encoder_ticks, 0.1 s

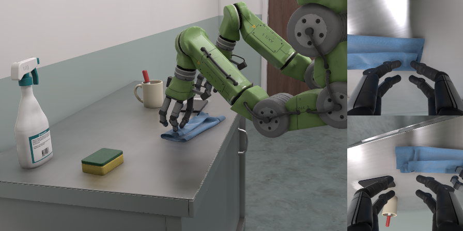R joints -40 29 45 56 126 136 44, 560 184 107, 34 22 -91, -55 84 0, 48, tips 18 -32 147, 18 32 147, -18 32 147, -18 -32 147. L joints 21 -23 82 70 116 150 35, 476 360 39, 24 14 -96, -49 87 0, 18, tips 18 18 145, 18 -16 144, -18 -16 144, -18 16 144. Torso joints 637. Camera -566 916 400, 85 -45 -27, -48 -88 -4
1596,2383,2562,2686,3482,3595,2550,48,18,-32,147,18,32,147,-18,32,147,-18,-32,147,2286,1788,2985,2847,3364,3755,2447,18,18,18,145,18,-16,144,-18,-16,144,-18,16,144,637

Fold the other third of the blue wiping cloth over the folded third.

1596,2382,2563,2686,3481,3596,2549,48,18,-32,147,18,32,147,-18,32,147,-18,-32,147,2287,1793,2962,2858,3377,3742,2457,19,18,18,146,18,-19,145,-18,-19,145,-18,18,146,637
